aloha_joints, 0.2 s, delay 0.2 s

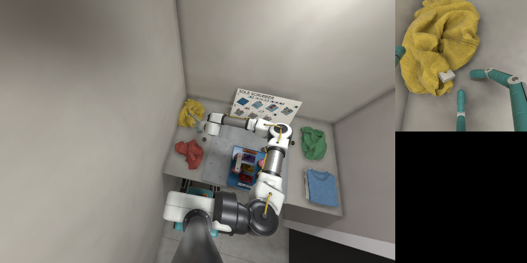R joints 81 23 -109 93 -132 41 36, 583 90 809, 46 38 -81, -41 -71 -57, 94, tips 0 -111 194, 21 12 200, -22 12 200. Torso joints 399. Base. Camera 50 4 1901, 40 7 -92, 16 -99 0
[1.415, 0.405, -1.901, 1.629, -2.305, 0.718, 0.628, 0.54, 0.000, -0.111, 0.194, 0.021, 0.012, 0.200, -0.022, 0.012, 0.200, 0.399, 0.000, 0.000, 0.000]

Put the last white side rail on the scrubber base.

[1.394, 0.363, -1.856, 1.676, -2.441, 0.852, 0.758, 0.54, 0.000, -0.111, 0.194, 0.021, 0.012, 0.200, -0.022, 0.012, 0.200, 0.399, 0.000, 0.000, 0.000]
